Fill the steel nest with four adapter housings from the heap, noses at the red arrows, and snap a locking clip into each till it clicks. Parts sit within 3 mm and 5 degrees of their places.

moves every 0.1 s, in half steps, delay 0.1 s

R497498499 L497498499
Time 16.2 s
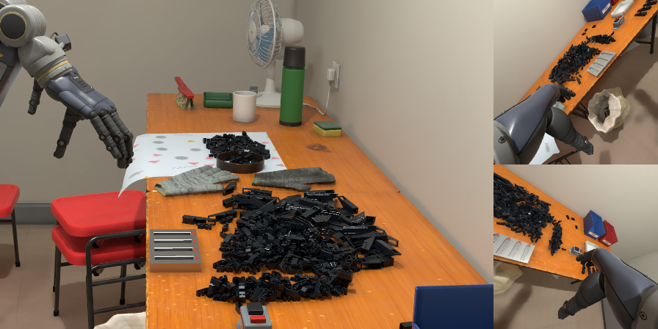C516 R438586569500600500598500481096t515488623i521606624m504606625r487607622l472604602e377602571 L400593672500600500402500519096t515512623i521394624m504394625r487393622l472396602e324596700

B502503504
B509512513
R500500500 L500500500 B517524525
B524534536
B529542544
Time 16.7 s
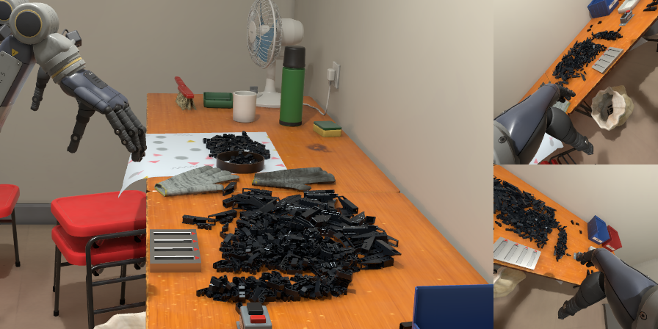C516 R446586585500600500599500488096t515488623i521606624m504606625r487607622l472604602e386602583 L401593685500600500401500512096t515512623i521394624m504394625r487393622l472396602e325596708

B532548549
B533550552
B532548551
B529543546
B525536538
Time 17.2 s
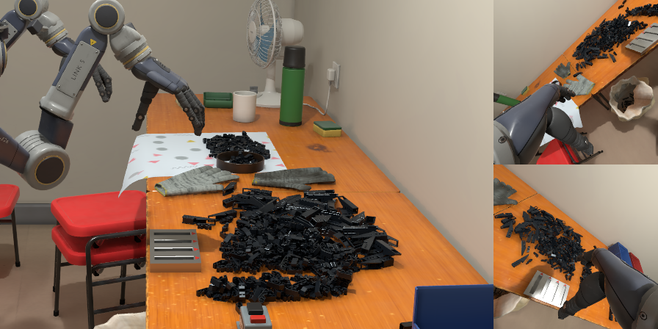C516 R466586634500600499600500507096t515488623i521606624m504606625r487607622l472604602e407602619 L403593724500600499400500494096t515512623i521394624m504394625r487393622l472396602e323596731

B518526528
B510515516
hold
hold
hold
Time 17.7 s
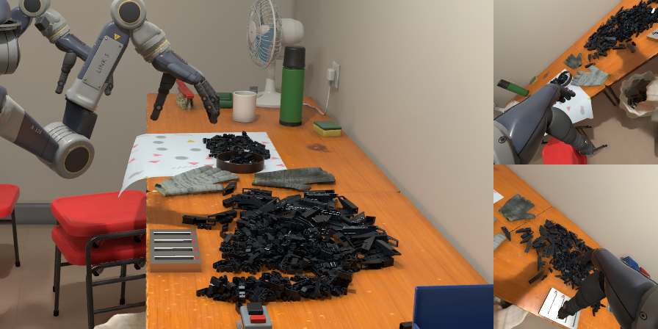C516 R469586648500600500599500512096t515488623i521606624m504606625r487607622l472604602e412602631 L401593734500600500401500488096t515512623i521394624m504394625r487393622l472396602e321596737

hold
hold
hold
hold
hold
